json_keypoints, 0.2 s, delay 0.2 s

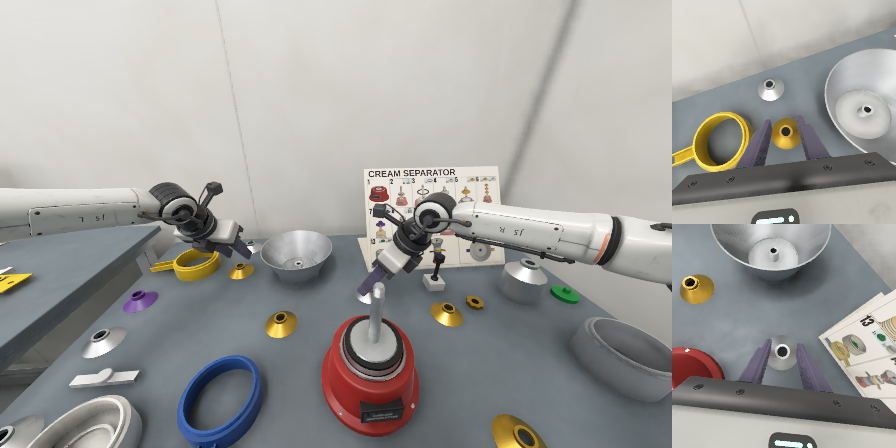R 590 -110 810, 29 35 -89, 76 -64 0, 46. L 696 245 842, 57 -10 -82, -17 -98 0, 46. Base. Camera 161 -5 1207, 89 -5 -46, -5 -100 0
{"right": {"points": [555.2, -151.9, 917.4, 564.7, -88.7, 810.6, 615.3, -131.3, 810.3]}, "left": {"points": [628.2, 256.4, 939.7, 690.5, 212.4, 841.4, 701.9, 277.4, 841.7]}, "base": [0.0, 0.0, 0.000]}

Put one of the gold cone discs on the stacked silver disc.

{"right": {"points": [555.4, -151.4, 916.7, 575.7, -97.1, 810.0, 604.9, -121.7, 809.8]}, "left": {"points": [628.1, 256.2, 939.9, 690.4, 212.2, 841.6, 701.8, 277.3, 841.9]}, "base": [-0.2, 0.1, 0.000]}
